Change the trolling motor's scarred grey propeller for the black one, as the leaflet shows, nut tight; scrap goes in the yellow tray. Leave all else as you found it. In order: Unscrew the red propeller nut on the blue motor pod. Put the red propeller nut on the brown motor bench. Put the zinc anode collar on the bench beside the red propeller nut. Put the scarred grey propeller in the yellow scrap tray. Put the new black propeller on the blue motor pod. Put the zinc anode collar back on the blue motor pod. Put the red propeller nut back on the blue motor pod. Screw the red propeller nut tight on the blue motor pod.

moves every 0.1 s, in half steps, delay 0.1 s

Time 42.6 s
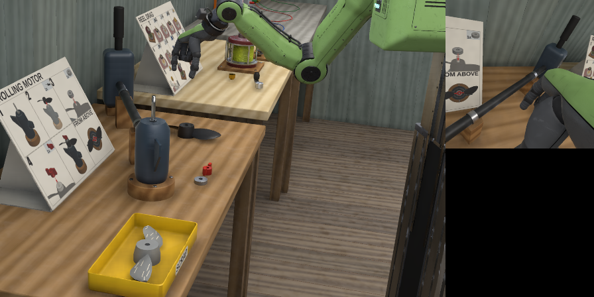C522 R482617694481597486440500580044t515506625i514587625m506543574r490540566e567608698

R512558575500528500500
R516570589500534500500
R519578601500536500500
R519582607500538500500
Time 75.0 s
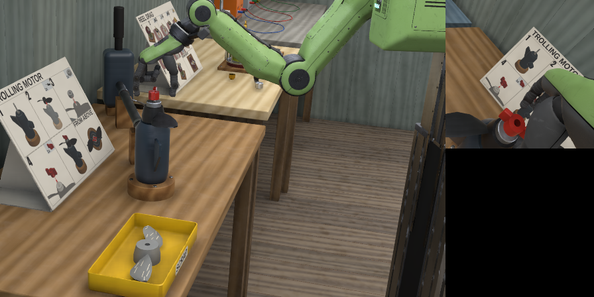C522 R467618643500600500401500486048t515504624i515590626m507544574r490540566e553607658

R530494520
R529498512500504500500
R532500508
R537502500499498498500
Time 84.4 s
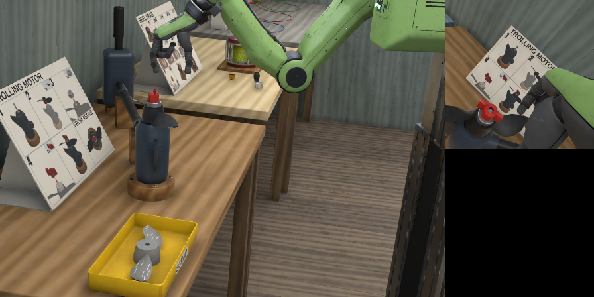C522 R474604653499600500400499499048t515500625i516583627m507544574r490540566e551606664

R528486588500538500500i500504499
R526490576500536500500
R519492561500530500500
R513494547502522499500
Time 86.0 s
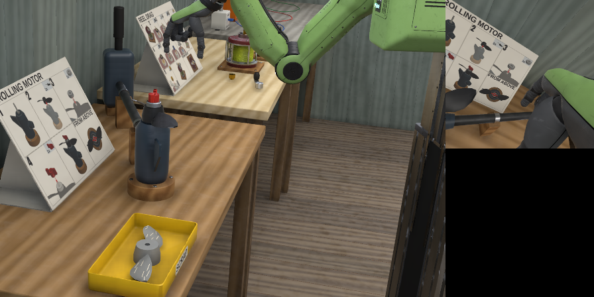C522 R481600677498600500407498536054t515500624i515593625m507544574r490540566e553605684

done
